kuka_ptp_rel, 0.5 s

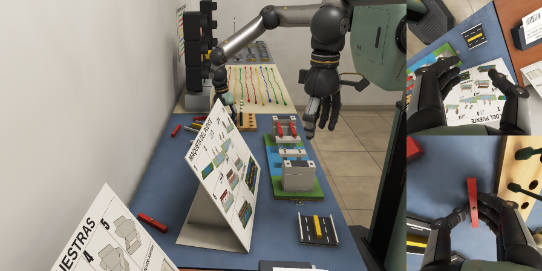R joints 91 39 -125 69 -66 17 -56, 550 -371 21, -17 0 -99, -98 3 17, 11, tips 0 -16 145, 23 13 147, 0 13 147, -23 12 147. L joints 150 64 -136 127 -84 24 15, 401 352 303, 1 0 -100, 64 77 0, 54, tips 0 36 145, 23 -36 147, 0 -35 146, -23 -35 146. Torso joints 718. Base. Camera 678 1081 636, -1 -90 -43, -100 2 -3

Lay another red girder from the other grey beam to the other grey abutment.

R: PTP_REL {A1 0.03, A2 0.06, A3 0.02, A4 0.12, A5 0.00, A6 -0.06, A7 0.05}
R: GRIP(0.0)
R: SET_thumb({thumb_x 0.0, thumb_y 17.9, thumb_z -7.5})
R: SET_index({index_x 0.0, index_y -4.4, index_z -3.2})
R: SET_middle({middle_x 0.0, middle_y -7.9, middle_z -2.8})
R: SET_ring({ring_x 0.0, ring_y -4.6, ring_z -2.9})
L: PTP_REL {A1 0.06, A2 0.07, A3 0.00, A4 0.07, A5 -0.04, A6 -0.01, A7 0.01}
L: GRIP(54.3)
